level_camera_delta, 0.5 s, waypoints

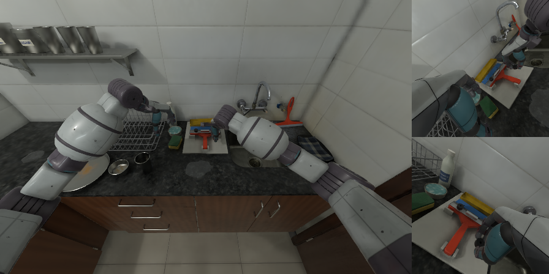R 57 553 610, -1 100 0, -4 0 100, 17, tips 21 40 153, 34 78 154, 9 77 154. L -208 427 548, 0 100 0, -42 0 -91, 87, tips 22 -5 153, 30 -111 155, 6 -112 154. Base. Head 0 42. Camera 645, 0 67 74, 100 0 0

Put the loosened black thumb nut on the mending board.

R498551484499504499485t501512497i499493498m500495498 L500500501500500500501t501501500i500500500m500501500
